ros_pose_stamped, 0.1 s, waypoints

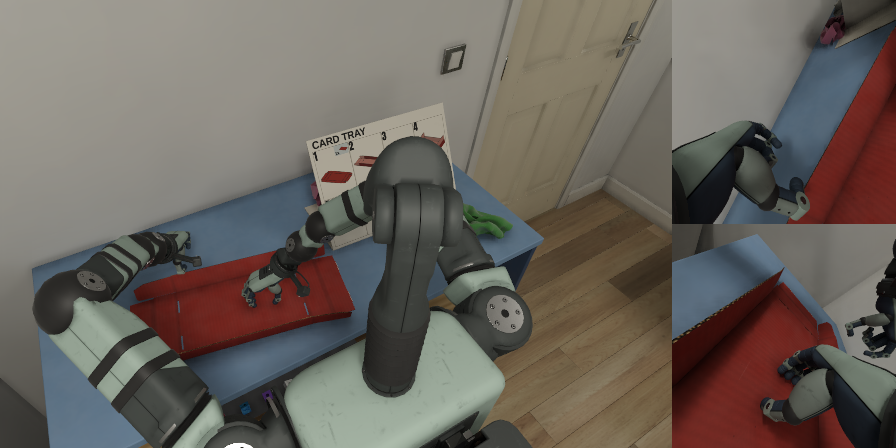R 481 38 14, 0 0 -100, 39 92 0, 38, tips 13 17 104, 18 66 105, 3 69 105, -10 70 102. L 638 169 85, 9 -7 -99, -89 44 -11, 30, tips 13 -10 91, 13 -69 91, 5 -37 63, -8 -34 56. Base. Camera -152 192 911, 62 -34 -71, -48 -88 0
right_pose: {position: {x: 0.4809, y: 0.0381, z: 0.0136}, orientation: {x: -0.200, y: -0.980, z: -0.002, w: 0.000}}
right_gripper: {position: 0.0382}
right_thumb: {thumb_x: 0.0131, thumb_y: 0.0168, thumb_z: 0.1039}
right_index: {index_x: 0.0176, index_y: 0.0664, index_z: 0.1050}
right_middle: {middle_x: 0.0032, middle_y: 0.0686, middle_z: 0.1047}
right_ring: {ring_x: -0.0105, ring_y: 0.0703, ring_z: 0.1023}
left_pose: {position: {x: 0.6379, y: 0.1691, z: 0.0847}, orientation: {x: -0.527, y: 0.848, z: -0.051, w: 0.019}}
left_gripper: {position: 0.0299}
left_thumb: {thumb_x: 0.0129, thumb_y: -0.0103, thumb_z: 0.0907}
left_index: {index_x: 0.0130, index_y: -0.0688, index_z: 0.0915}
left_middle: {middle_x: 0.0052, middle_y: -0.0368, middle_z: 0.0627}
left_ring: {ring_x: -0.0084, ring_y: -0.0338, ring_z: 0.0558}
base: {forward: 0.0000, left: 0.0000, turn_left: 0.000}

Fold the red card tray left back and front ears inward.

right_pose: {position: {x: 0.4799, y: 0.0355, z: 0.0063}, orientation: {x: -0.199, y: -0.980, z: 0.001, w: 0.002}}
right_gripper: {position: 0.0463}
right_thumb: {thumb_x: 0.0123, thumb_y: 0.0103, thumb_z: 0.1046}
right_index: {index_x: 0.0177, index_y: 0.0690, index_z: 0.1059}
right_middle: {middle_x: 0.0032, middle_y: 0.0679, middle_z: 0.1054}
right_ring: {ring_x: -0.0105, ring_y: 0.0705, ring_z: 0.1024}
left_pose: {position: {x: 0.6611, y: 0.1906, z: 0.0947}, orientation: {x: -0.480, y: 0.871, z: -0.093, w: 0.033}}
left_gripper: {position: 0.0358}
left_thumb: {thumb_x: 0.0130, thumb_y: -0.0062, thumb_z: 0.0939}
left_index: {index_x: 0.0121, index_y: -0.0727, index_z: 0.0947}
left_middle: {middle_x: 0.0052, middle_y: -0.0366, middle_z: 0.0627}
left_ring: {ring_x: -0.0084, ring_y: -0.0343, ring_z: 0.0555}
base: {forward: 0.0003, left: 0.0000, turn_left: 0.000}
